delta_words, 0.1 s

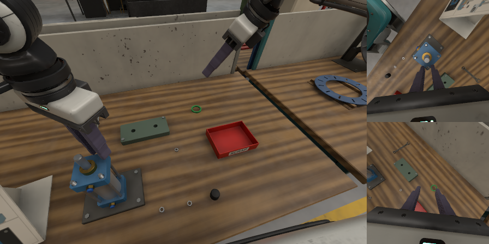R 89 239 446, -42 87 27, 55 0 84, 50. L -193 301 184, 0 100 -1, -92 0 40, 21. Base. Camera 499, 0 74 67, 100 0 0

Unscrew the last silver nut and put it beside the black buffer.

R right 0 L down 5 cw 21 B500500500
